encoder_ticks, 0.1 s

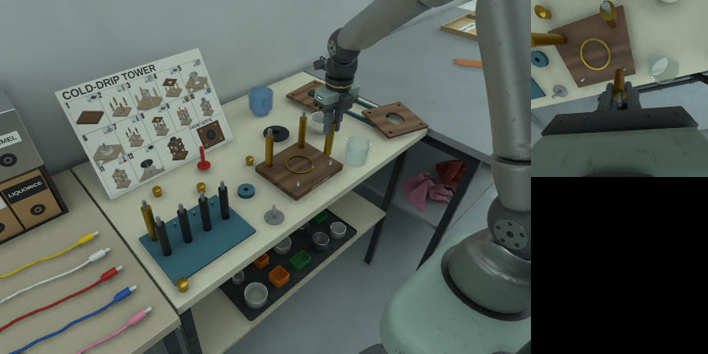R joints 11 27 -1 106 1 48 -5, 523 -102 154, 0 1 -100, -14 -99 -1, 21. Torso joints 519. Base. Camera 30 561 690, 57 -49 -66, -65 -76 1
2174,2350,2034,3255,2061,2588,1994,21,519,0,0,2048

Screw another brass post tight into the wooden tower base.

2190,2365,2029,3264,2065,2563,1984,10,520,0,0,2048
